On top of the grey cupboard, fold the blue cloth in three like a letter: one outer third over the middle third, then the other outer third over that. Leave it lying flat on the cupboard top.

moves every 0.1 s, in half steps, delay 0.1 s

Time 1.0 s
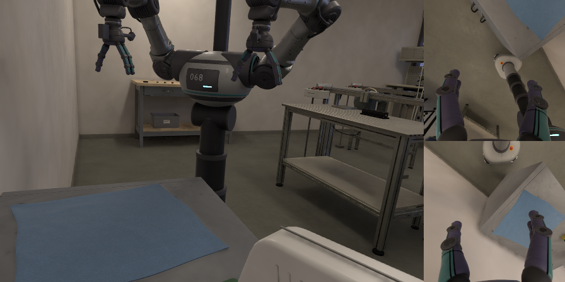C514 R436504436500600500592500460083t500450596i508549597m492549597e441456491 L520503414500600500408500540083t500550596i508451597m492451597e560460453

hold
R500502500 L500502500
R500512500e500512500 L500512500e500512500
R500526500e500528500 L500526500e500528500
R499538502e500540500 L500538500e500540500
R499546502e500542500 L499546502e500544500
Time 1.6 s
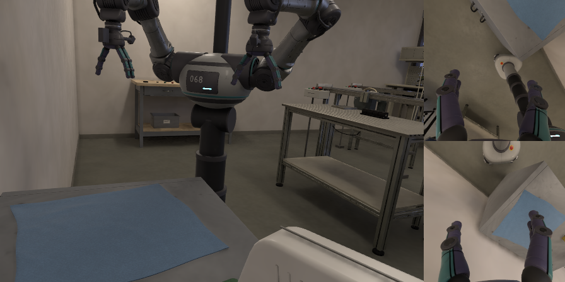C514 R436510436500600500592500460083t500450596i508549597m492549597e441461491 L520509414500600500408500540083t500550596i508451597m492451597e560465453

R500552500e498544499 L501552503e503544499
R502548501e498542499 L502546501e501542498
R502542501e500540500 L500542500e500540500
R500538500e500540500 L500540500e500540500
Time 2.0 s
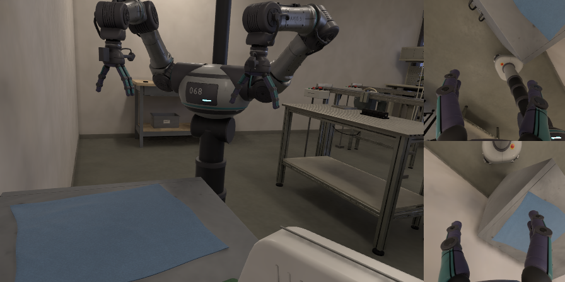C514 R436519436500600500592500460083t500450596i508549597m492549597e441470491 L520518414500600500408500540083t500550596i508451597m492451597e560474452

R500536500e500540500 L500538500e500540500
R500538500e500540500 L500538500e500540500
R499540502e500540500 L499540502e500540500
R499540502e500540500 L499540502e500540500
